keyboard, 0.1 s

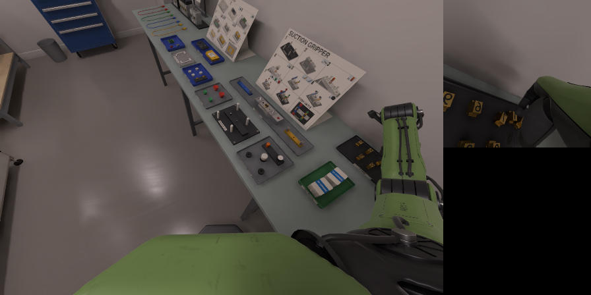R 656 557 299, 2 94 -34, 100 0 3, 19, tips 16 23 124, 15 70 125, 6 43 74, -10 40 66. Base. Head -1 58. Camera 624, 0 85 53, 100 0 0

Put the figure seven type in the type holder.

> f1 x1
